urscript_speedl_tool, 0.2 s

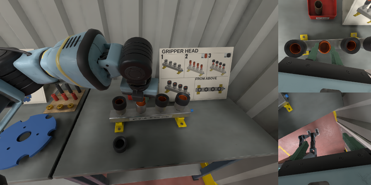R 419 130 74, 0 100 0, 99 0 -12, 110. L 8 284 284, 6 93 37, 99 0 -17, 37. Base. Head 7 41. Camera 440, 0 66 75, 100 0 0

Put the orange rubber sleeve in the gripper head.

speedl(in_tool([0.000, 0.000, 0.000, 0.00, 0.00, 0.00]), a=5) # right
rq_move(0) # right
speedl(in_tool([-0.001, -0.001, 0.011, 0.00, 0.00, 0.00]), a=5) # left
rq_move(193) # left
set_base([0.000, 0.000, 0.00])
set_head([0.00, 0.00])
